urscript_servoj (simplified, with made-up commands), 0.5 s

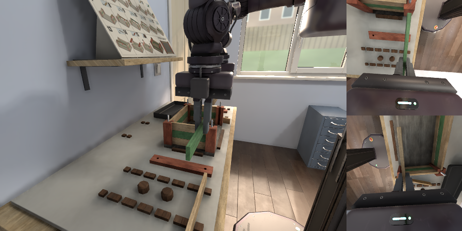R joints 87 8 -106 97 -74 -5 84, 388 30 174, 0 0 -100, 100 9 0, 7. L joints 93 85 -114 118 -71 -10 36, 347 375 171, 0 0 -100, -100 -8 0, 7. Torso joints 944. Camera 250 702 323, 43 -83 -34, -89 -45 -3
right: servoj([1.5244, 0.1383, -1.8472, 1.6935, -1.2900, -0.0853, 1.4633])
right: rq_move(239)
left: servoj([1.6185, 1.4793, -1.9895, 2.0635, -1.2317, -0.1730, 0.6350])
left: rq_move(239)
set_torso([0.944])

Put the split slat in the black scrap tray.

right: servoj([1.5562, 0.4819, -1.8959, 1.8356, -1.2503, -0.1024, 1.2534])
right: rq_move(255)
left: servoj([1.6118, 1.4786, -1.9947, 2.0573, -1.2198, -0.1765, 0.6280])
left: rq_move(255)
set_torso([0.947])
